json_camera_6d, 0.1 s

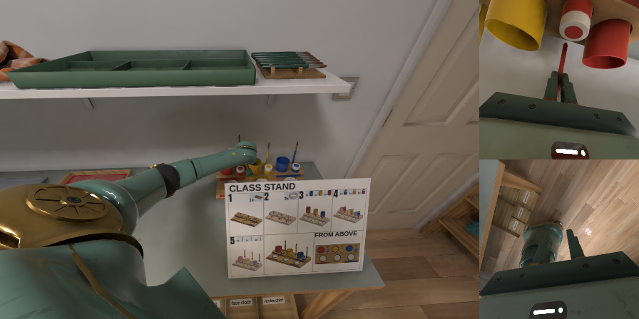R 408 398 281, 4 75 66, 75 41 -51, 30. L -1 -33 838, -11 -5 99, -99 9 -11, 8. Base. Head 41 39. Camera 629, 0 -78 -63
{"right": {"position": [0.408, 0.398, 0.281], "rotation": [0.657, -0.513, 0.552, 0.753, 0.412, -0.514], "gripper": 0.030}, "left": {"position": [-0.001, -0.033, 0.838], "rotation": [0.083, 0.995, 0.062, -0.990, 0.089, -0.108], "gripper": 0.008}, "base": [0.000, 0.000, 0.000], "head": [0.721, 0.680]}

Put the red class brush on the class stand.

{"right": {"position": [0.407, 0.398, 0.281], "rotation": [0.657, -0.513, 0.552, 0.753, 0.412, -0.514], "gripper": 0.030}, "left": {"position": [-0.002, -0.031, 0.839], "rotation": [0.084, 0.995, 0.062, -0.990, 0.090, -0.107], "gripper": 0.000}, "base": [0.000, 0.000, 0.000], "head": [0.722, 0.680]}
